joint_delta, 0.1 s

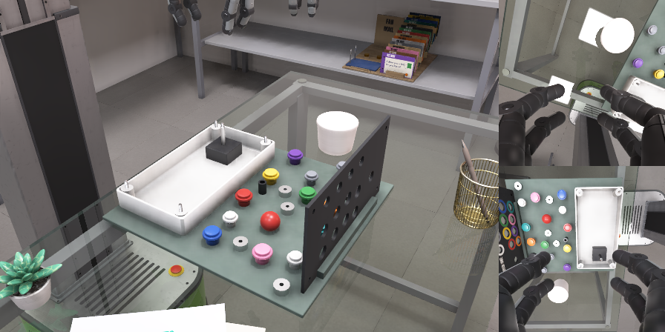R joints -26 -15 84 49 75 -165 -80, 455 -18 340, 0 0 -100, -100 0 0, 70, tips 18 -43 147, 18 43 147, -18 43 147, -18 -43 147. L joints 17 -23 75 63 115 154 -153, 446 312 280, 0 0 -100, 34 -94 0, 39, tips 18 28 147, 18 -27 146, -18 -27 146, -18 27 146. Torso joints 829. Base. Camera 912 -600 551, -47 69 -55, 84 55 -2

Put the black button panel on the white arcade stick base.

R501498515486498501498501t500500500i500500500m500500500r500500500 L499498510495493508494500t500500500i500500500m500500500r500500500 T481 B500500500
